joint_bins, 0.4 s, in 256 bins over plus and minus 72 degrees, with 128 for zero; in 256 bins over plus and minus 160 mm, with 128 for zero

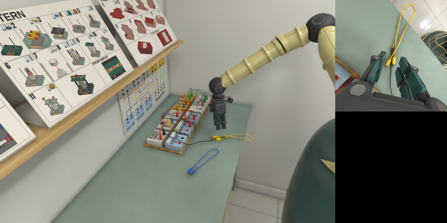R joints 131 36 33 109 -64 -61 -9, 701 -254 916, -5 -9 -99, -84 55 0, 36. Torso joints 599. Base. Camera 14 616 1647, 69 -52 -51, -63 -77 -6

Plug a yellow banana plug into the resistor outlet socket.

125 125 124 127 130 134 144 81 128 128 128 128
